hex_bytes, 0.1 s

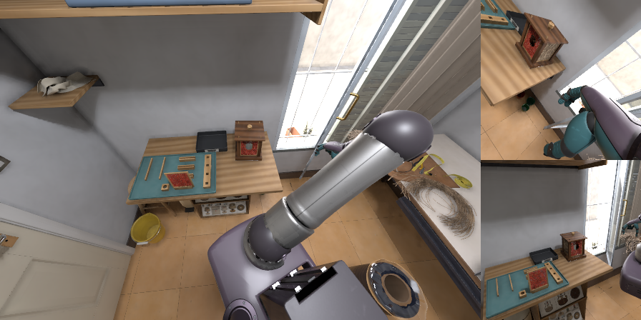R 427 646 505, 0 100 0, -45 0 89, 80, tips 15 -1 124, 24 91 125, 6 95 125, -10 40 67, -22 39 60. Camera 913, 0 79 61, 100 0 0

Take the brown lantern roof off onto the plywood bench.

86C8BF7BE8008018455388008008008007E78038007F3800800800800800800800
